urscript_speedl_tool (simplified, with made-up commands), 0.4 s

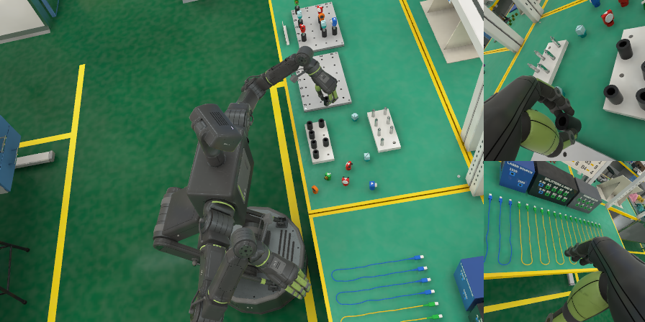R -128 1418 495, 0 100 0, 88 0 -48, 96, tips 15 -12 123, 21 106 124, 4 106 125, -13 107 122, -28 104 102. L 48 1656 1343, 0 100 -1, -77 1 64, 16, tips 15 -31 124, 24 -62 125, 6 -63 125, -10 -42 56, -22 -42 51. Camera 1750, -16 83 54, 98 19 0

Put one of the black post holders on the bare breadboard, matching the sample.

right: speedl(in_tool([0.001, 0.000, 0.000, 0.00, 0.00, 0.00]), a=5)
right: rq_move(0)
right: set_thumb([0.000, 0.000, 0.000])
right: set_index([0.000, 0.000, 0.000])
right: set_middle([0.000, 0.000, 0.000])
right: set_ring([0.000, 0.000, 0.000])
right: set_little([0.000, 0.000, 0.000])
left: speedl(in_tool([-0.198, 0.100, 0.041, 0.00, 0.00, 0.00]), a=5)
left: rq_move(252)
left: set_thumb([0.002, -0.010, -0.005])
left: set_index([-0.002, 0.006, -0.002])
left: set_middle([-0.001, 0.008, -0.003])
left: set_ring([0.000, 0.000, 0.000])
left: set_little([0.000, 0.000, 0.000])
